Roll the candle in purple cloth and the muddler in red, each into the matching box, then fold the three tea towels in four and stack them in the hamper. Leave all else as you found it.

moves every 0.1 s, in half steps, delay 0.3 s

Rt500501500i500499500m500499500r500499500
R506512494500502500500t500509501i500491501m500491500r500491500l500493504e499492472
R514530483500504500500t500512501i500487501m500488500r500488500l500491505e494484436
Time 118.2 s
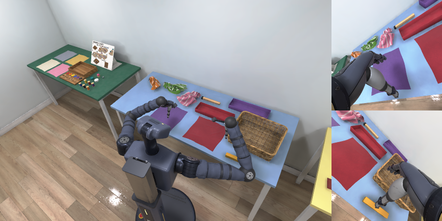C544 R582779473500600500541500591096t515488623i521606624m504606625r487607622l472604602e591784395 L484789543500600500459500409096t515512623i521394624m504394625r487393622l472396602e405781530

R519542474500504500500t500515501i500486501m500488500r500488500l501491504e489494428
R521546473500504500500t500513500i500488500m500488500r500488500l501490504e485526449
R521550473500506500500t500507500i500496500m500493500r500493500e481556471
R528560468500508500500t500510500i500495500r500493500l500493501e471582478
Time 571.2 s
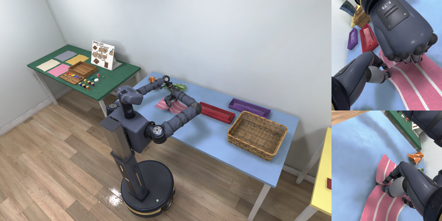C544 R478823598505600504423501563000t514534624i517549625m507545563r489543556l478542551e531759514 L494823618498600500423499564000t516457624i516441625m507455563r490457556l478458551e407788607

hold
R499480499501500501500 L500480497
R499460499 L500460497499500499500
R497446497501500501500 L499444499
R497440497501500501500 L497438497500500497500
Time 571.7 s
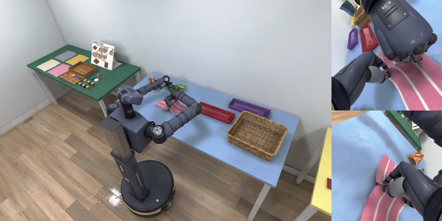C544 R478823598505600504423501563000t514534624i517549625m507545563r489543556l478542551e531759514 L494823618498600500423499564000t516457624i516441625m507455563r490457556l478458551e407788607

R497432497501500501500e500468492 L497432497499500496500
R499426496503500503500e500462489 L497426497
R499420496e500464486 L499420496497500497500
R499418496503500503500e497470492 L499418496
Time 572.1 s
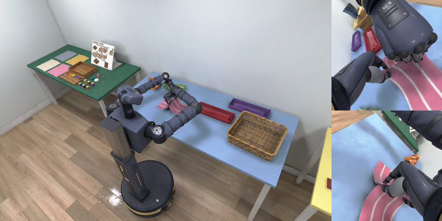C544 R478813598503600505423499563000t514534624i517549625m507545563r489543556l478542551e532756512 L494813618500600500423500564000t516457624i516441625m507455563r490457556l478458551e407783608

R497416497e496468490 L499416496497500497500
R497414497503500503500e493464493 L499414496497500497500
R497414497e491466495 L497414497497500497500
R499416496501500501500e491468495 L499416496
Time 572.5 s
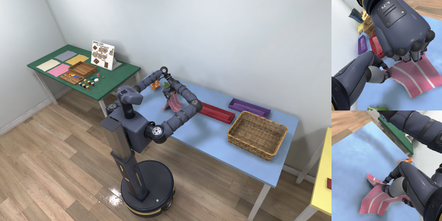C544 R477796597502600507423497563000t514534624i517549625m507545563r489543556l478542551e531748509 L493796617502600498423503564000t516457624i516441625m507455563r490457556l478458551e408775609

R497420497503500503500e490470496 L499420496500500497500
R497424497e489472497 L497424497499500496500
R497430497500500503500e487474499 L497430497
R499436499501500501500e489476500 L499436499499500499500
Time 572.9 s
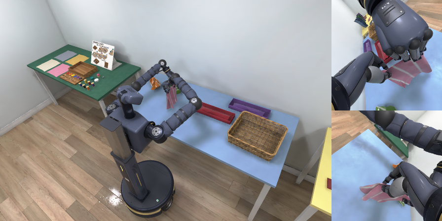C544 R477778597500600509423495563000t514534624i517549625m507545563r489543556l478542551e530741508 L493778617504600496423506563000t516457624i516441625m507455563r490457556l478458551e410765608

R500444497501500501500e490480499 L500444497499500499500
R500454497501500501500e492482500 L500454497
R499474499e494490500 L499474499
Re497496500 L500490500
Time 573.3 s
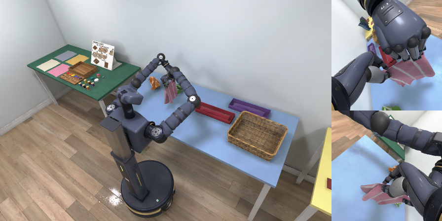C544 R476762596498599510423492563000t514534624i517549625m507545563r489543556l478542551e527735508 L492762616506600495423508563000t516457624i516441625m507455563r490457556l478458551e413755605

hold
hold
hold
L499500499
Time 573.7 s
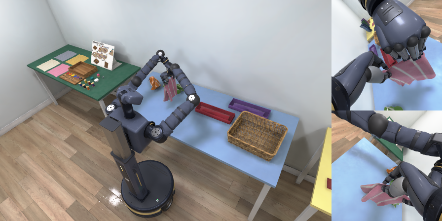C544 R476756596498599511423491563000t514534624i517549625m507545563r489543556l478542551e526733508 L492756616506600495423508563000t516457624i516441625m507455563r490457556l478458551e415749603

hold
hold
hold
hold
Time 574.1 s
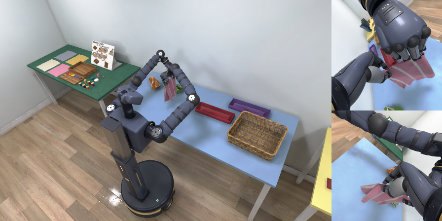C544 R476756596498599511423491563000t514534624i517549625m507545563r489543556l478542551e526733508 L493756616506600495423508563000t516457624i516441625m507455563r490457556l478458551e415749603

hold
hold
hold
hold
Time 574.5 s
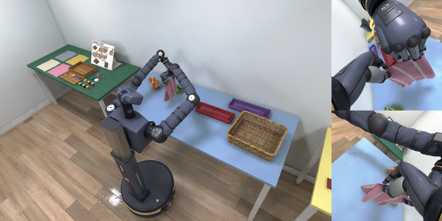C544 R476756596498599511423491563000t514534624i517549625m507545563r489543556l478542551e526733508 L493756616506600495423508563000t516457624i516441625m507455563r490457556l478458551e415749603

hold
hold
hold
hold
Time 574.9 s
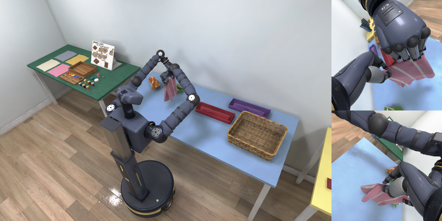C544 R476756596498599511423491563000t514534624i517549625m507545563r489543556l478542551e526733508 L492756616506600495423508563000t516457624i516441625m507455563r490457556l478458551e415750603

hold
hold
hold
hold
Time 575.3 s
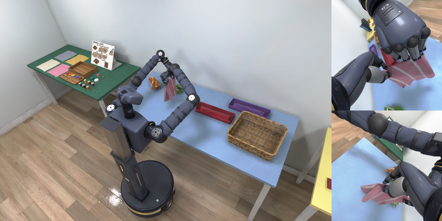C544 R476756596498599511423491563000t514534624i517549625m507545563r489543556l478542551e526733508 L492756616506600495423508563000t516457624i516441625m507455563r490457556l478458551e415750603

hold
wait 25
B500500497
B500500491
B500500483
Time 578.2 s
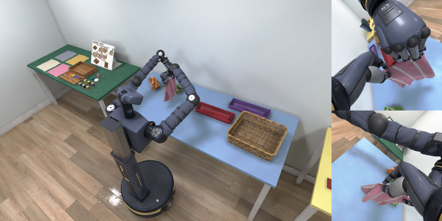C544 R476756596498599511423491563000t514534624i517549625m507545563r489543556l478542551e526733508 L492756616506600495423508563000t516457624i516441625m507455563r490457556l478458551e415750603

B500500476
R503498497 L503500497 B500500469
B500500462
B500500456
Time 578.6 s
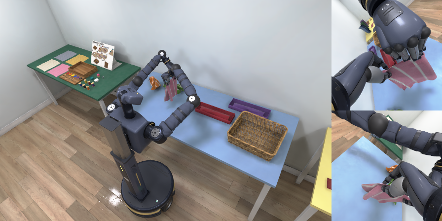C544 R480756594498599511425492566000t514534624i517549625m507545563r489543556l478542551e526733505 L497756613506600494425508566000t516457624i516441625m507455563r490457556l478458551e418750603

R501500499 L501500499 B500500450
B500500444
L503498497 B500500439
B500500434
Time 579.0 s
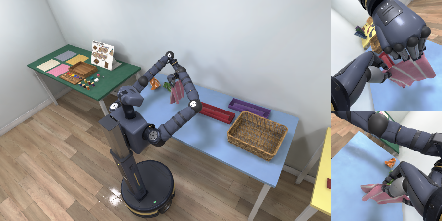C544 R492756584500599511433491574000t513534624i517549625m507545563r489543556l478542551e528733492 L511756601506600494434508574000t516457624i516441625m507455563r490457556l478458551e430750601

R500500497 B500500430
B500500426
B500500423
B500500420
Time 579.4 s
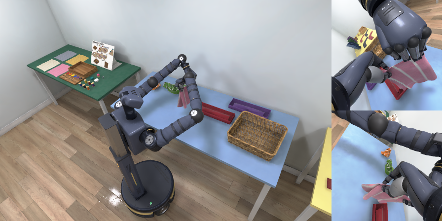C544 R509756567502599511449491585000t513534624i517549625m507545563r489543556l478542551e527733470 L531756579504600493449508585000t516457624i516441625m507455563r490457556l478458551e450749594

B500500417
R499498499 B500500416
B500500415
L499500499499500499500 B500500415
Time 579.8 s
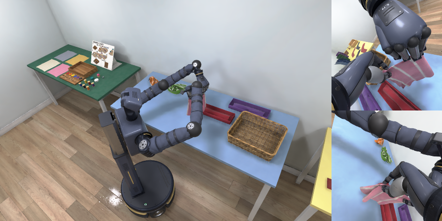C544 R525756541504599510470491595000t513534624i517549625m507545563r489543556l478542551e520733443 L549756548502600492470508595000t516457624i516441625m507455563r490457556l478458551e474749582

B500500414
B500500415
B500500417
B500500420
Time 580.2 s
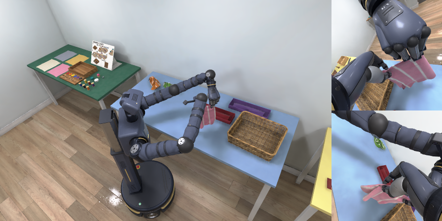C544 R534756509506599509495491599000t513534624i517549625m507545563r489543556l478542551e505733416 L560756510501600491495509599000t516457624i516441625m507455563r490457556l478458551e495750562

B500500423
L499498501 B500500426
B500500429
B500500434
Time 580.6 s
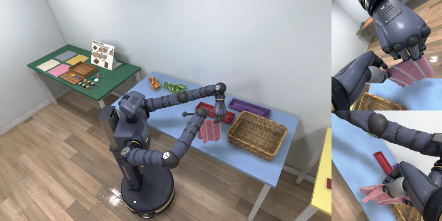C544 R536756477509599507519491598000t512534624i517549625m507545563r489543556l478542551e484733394 L561756472498600491519509598000t516457624i516441625m507455563r490457556l478458551e511750538

B500500439
B500500444
R500500503 L500500503 B500500450
L500500503 B500500456
